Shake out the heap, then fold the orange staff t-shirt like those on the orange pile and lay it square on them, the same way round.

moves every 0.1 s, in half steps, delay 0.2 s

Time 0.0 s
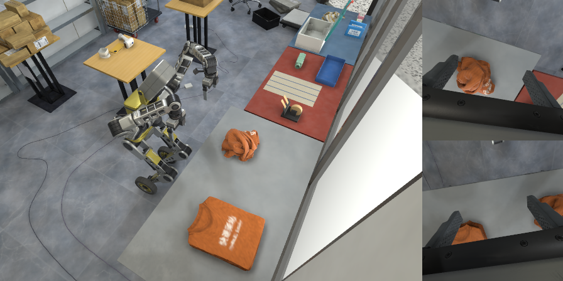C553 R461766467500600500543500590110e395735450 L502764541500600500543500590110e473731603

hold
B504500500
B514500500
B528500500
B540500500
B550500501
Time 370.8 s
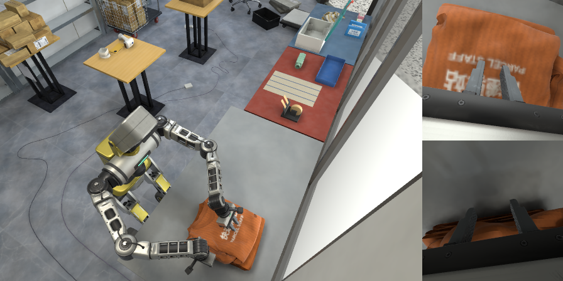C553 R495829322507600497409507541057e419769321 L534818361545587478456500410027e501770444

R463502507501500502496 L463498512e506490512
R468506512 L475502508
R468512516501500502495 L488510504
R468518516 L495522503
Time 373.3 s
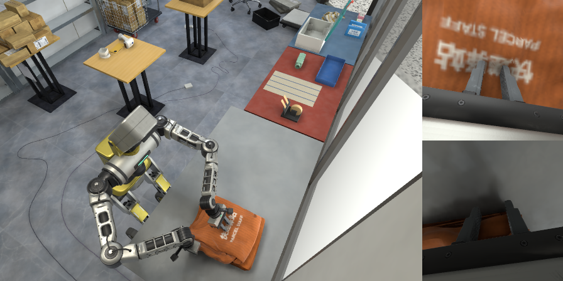C553 R480834337506600497409507541041e409771316 L525829364545586478456500410027e502775447

R509488518
R509490518
R509492518
R509496518
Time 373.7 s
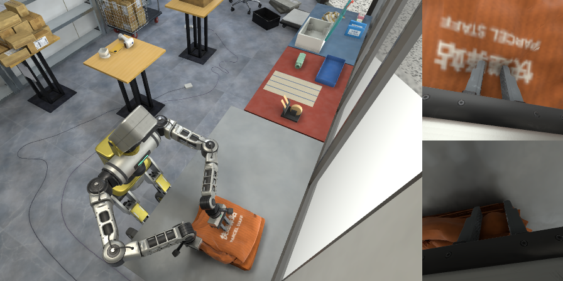C553 R482831341506600497409507541038e411770317 L525829363545586478456501410027e502775447

R505498511
R505498506
hold
R501500502
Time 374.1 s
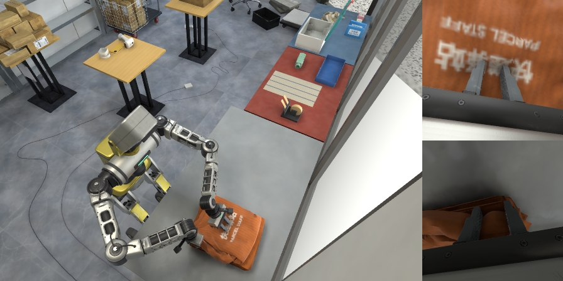C553 R484831344506600497409507541038e413770318 L525829364545586478456501410027e502775447

hold
hold
R495500487 L500498500
R490498476 L500490500
R486494473500498500500 L500480500
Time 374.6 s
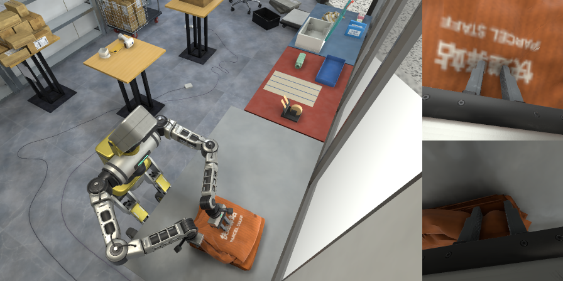C553 R483830344506600497409507540038e413770318 L525829364545586478456500410027e502775447

R487486475500494500500 L500472500
R492470484498484501500 L500468500
R495454491498474501497e495472498 L500468500e501490502
R498446496498468501500 L500470500e501484497
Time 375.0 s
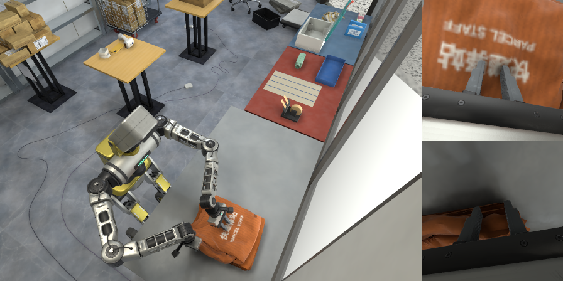C553 R481828338506600497407507537038e409768316 L525824364545587479456500410027e503772448

R499448498498466501500 L499474503501500502500
R500460500496468502500 L496476504503500505500
R500474500496468502500 L494478510504500507503
R501484502498468501500 L490480516504500507500
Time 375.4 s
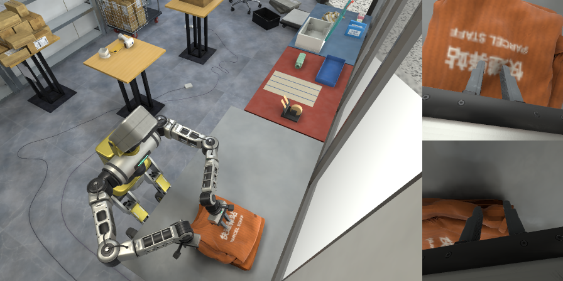C553 R480817337506600497401507513035e409763316 L525817364544587479456500410027e503769448

R501488502498468501500 L489482522504500507500
R502488504496468500500 L487482527505500509500
R503490505496468500500 L484482531505500509500
R501490506498468501500 L481484534504500507500
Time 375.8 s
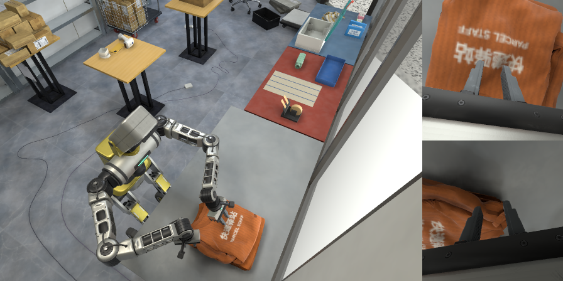C553 R480813338506600497401506488035e409762316 L523813368539590482456501410030e504766451

R501492506498468501500 L482488536504500507503
R502492508496468500500 L482488536505500509500
R503492510496468500500 L480490535505500509500
R504492512498468501500 L481494534504500507500
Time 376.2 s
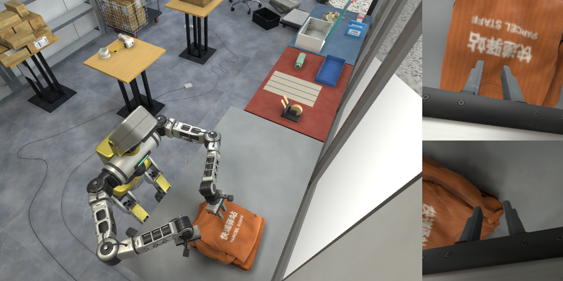C553 R481811339507600496407505464035e410761317 L519810376534593484456500410030e507765457

R504494512498468501500 L483498533505500509500
R505494513498468501500 L482500531505500511500
R503494514498468501500 L482500531505500511500
R504496516496468500500 L484502531506500512500
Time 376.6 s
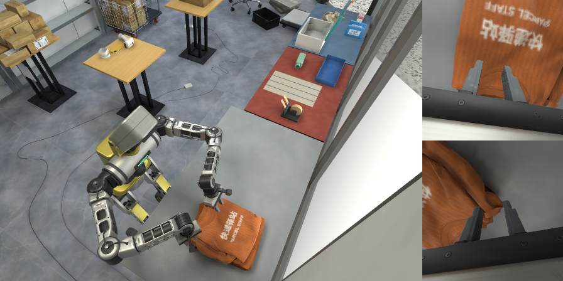C553 R482809341508600496419504442035e411760317 L515808383527595487456500410033e508765462

R504498516496468500500e510490506 L485502532506500512500
R505498518498470501500 L482502531506500512500
R505496518498470501500 L482502531506500512500
R505498518498472501500 L485504528505500511500
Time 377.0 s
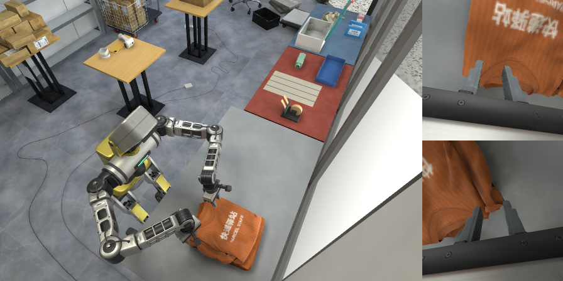C553 R483808345508600495436501423035e413759318 L511809390519598491456500410033e509766467

R504500516497476499500 L488504524505500509500
R504500512497482499500 L491504518504500507500
R502500508500488500500 L495502512503500505500
L496502506
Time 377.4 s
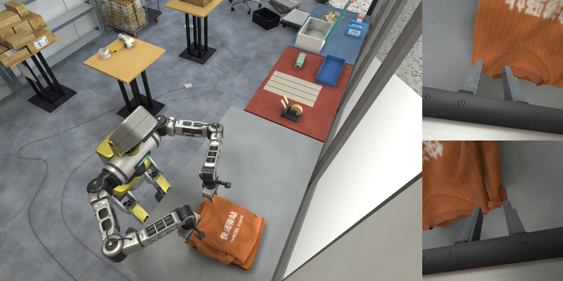C553 R483808349509599495453500412035e414759319 L508809396511599495456500410033e510767470

R501500502500498500500
R500500500 L500500500
hold
hold
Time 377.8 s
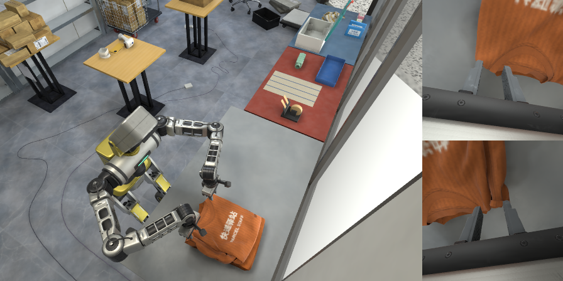C553 R484808350509599495456500410035e415759319 L507810397509599496456500410033e510767471

hold
R501506502 L501506502
R503514501 L502512504500500500496
R504522503 L503520505
R504526503 L503526505500500500497
